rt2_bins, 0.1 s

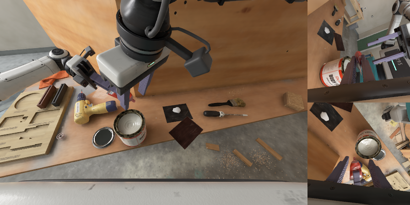R 345 59 1137, 21 24 -95, -78 63 -1, 61. L 398 120 1102, -44 -87 -23, -32 -9 94, 16. Base. Head 0 52. Camera 145 1 1364, 62 0 -78, 0 -100 0

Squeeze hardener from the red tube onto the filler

0 124 123 123 140 147 114 134 131 117 123 136 126 136 225 128 128 128 128 128
